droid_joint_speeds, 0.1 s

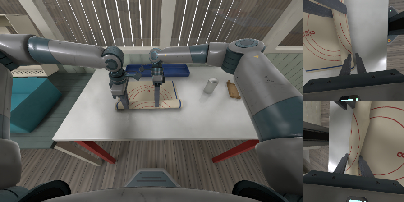R joints 96 15 -105 85 -55 90 -26, 517 -30 868, -51 0 -86, 86 1 -51, 42. L joints 105 36 -102 124 98 -81 -3, 484 138 898, 0 0 -100, -100 -1 0, 18. Torso joints 609. Base. Head 0 49. Camera 134 1 1331, 66 0 -75, 0 -100 0

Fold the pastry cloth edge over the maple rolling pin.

[0.00, -0.03, 0.00, 0.00, 0.01, 0.01, 0.02, 0.55, -0.04, -0.01, -0.02, -0.01, -0.04, 0.02, 0.00, 0.86, 0.000, 0.000, 0.000, 0.00, 0.00, 0.00]
